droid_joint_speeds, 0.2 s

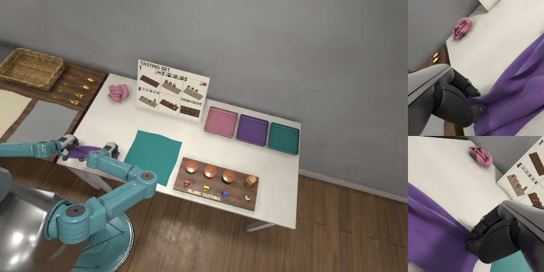R joints 54 33 -87 111 14 -81 87, 438 -105 842, 1 0 -100, 100 -5 1, 0, tips 16 42 122, 20 56 125, 4 55 123. L joints 49 35 -81 113 12 -78 78, 433 109 842, 1 0 -100, -100 5 -1, 0, tips 16 -43 122, 20 -57 124, 4 -57 124. Torso joints 354. Base. Camera 36 -581 2051, 46 0 -89, 18 -98 10

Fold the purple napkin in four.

[0.12, 0.07, 0.15, 0.34, 0.20, -0.31, -0.08, 1.00, 0.000, 0.000, 0.000, 0.000, 0.000, 0.000, 0.000, 0.000, 0.000, 0.12, 0.07, 0.15, 0.33, 0.21, -0.30, -0.08, 1.00, 0.000, 0.000, 0.000, 0.000, 0.000, 0.000, 0.000, 0.000, 0.000, 0.001, 0.000, 0.000, 0.00]
